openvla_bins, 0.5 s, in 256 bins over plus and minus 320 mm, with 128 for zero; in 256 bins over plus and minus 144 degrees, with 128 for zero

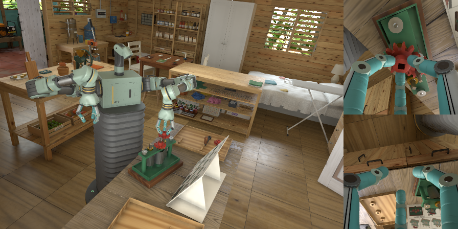R -421 24 1197, -10 90 43, 89 -11 44, 46, tips 0 -31 147, 27 15 147, -27 16 146. L -42 98 1338, -11 89 44, 85 31 -42, 24, tips 0 21 146, 16 -10 146, -17 -11 146. Base. Camera 910, 10 -90 -43

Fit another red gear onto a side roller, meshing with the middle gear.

128 128 128 128 128 128 83 128 128 128 128 128 128 128 128 128 127 130 130 128 131 130 16 128 128 128 128 128 128 128 128 128 128 128 128
